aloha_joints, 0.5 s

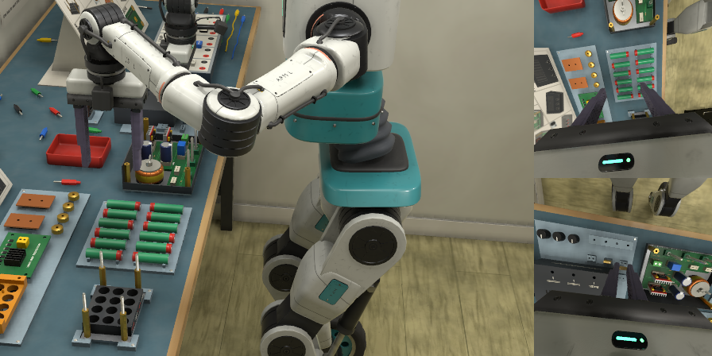R joints 91 34 -100 120 85 -81 89, 360 -104 61, 0 0 -100, 6 100 0, 18. L joints 84 58 -73 105 90 -102 133, 446 297 163, 0 0 -100, -100 6 0, 80. Torso joints 344. Base. Camera 178 1660 984, -1 -85 -53, -100 -1 4
[1.471, 1.019, -1.275, 1.834, 1.573, -1.787, 2.319, 0.63, 1.581, 0.595, -1.749, 2.086, 1.491, -1.415, 1.553, 0.14, 0.344, 0.000, 0.000, 0.000]

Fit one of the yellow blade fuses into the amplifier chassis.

[1.472, 1.021, -1.282, 1.835, 1.572, -1.780, 2.318, 0.63, 1.686, 0.384, -1.658, 1.974, 1.654, -1.489, 1.637, 0.00, 0.346, 0.000, 0.000, 0.000]
